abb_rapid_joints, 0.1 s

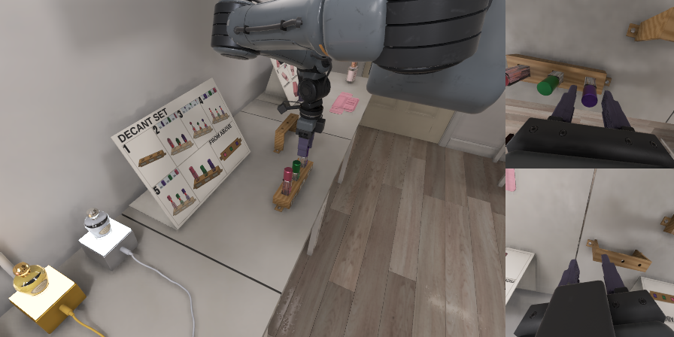R joints 94 72 -122 117 -64 -11 -73, 353 -380 957, 0 0 -100, -43 90 0, 42. L joints 78 -18 -117 93 -68 -13 21, 241 -125 901, 0 0 -100, 0 -100 0, 46. Torso joints 615. Camera 46 624 1440, 35 -68 -64, -89 -46 0
T_ROB_R: MoveAbsJ [93.9,71.7,-121.9,117.4,-64.0,-11.4,-72.7], vmax, fine, tool0;
T_ROB_R: g_MoveTo 42.3;
T_ROB_L: MoveAbsJ [77.6,-17.9,-116.6,92.7,-68.0,-12.9,21.1], vmax, fine, tool0;
T_ROB_L: g_MoveTo 46.0;
Set_torso [615.4];

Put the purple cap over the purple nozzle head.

T_ROB_L: MoveAbsJ [78.4,-17.5,-115.7,93.9,-68.8,-12.6,21.9], vmax, fine, tool0;
